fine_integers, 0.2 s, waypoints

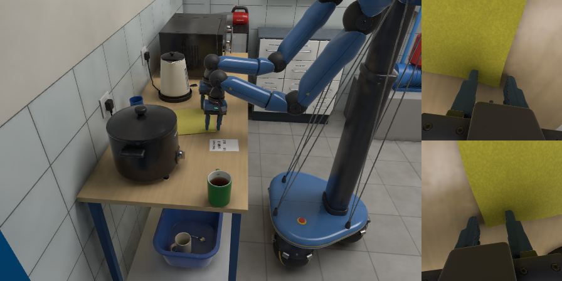R 611 -33 645, 10 2 -99, 97 23 10, 40. L 567 150 646, 10 2 -99, -97 -23 -10, 40. Camera 464 1298 1379, 8 -81 -57, -100 -10 0
61076,-3346,64528,19094,24092,1259,4003,56743,14974,64572,-23988,19016,-1012,3996

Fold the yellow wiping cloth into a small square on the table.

61032,-3310,63606,19069,24087,1246,4003,56682,14945,63621,-23984,18998,-983,3996
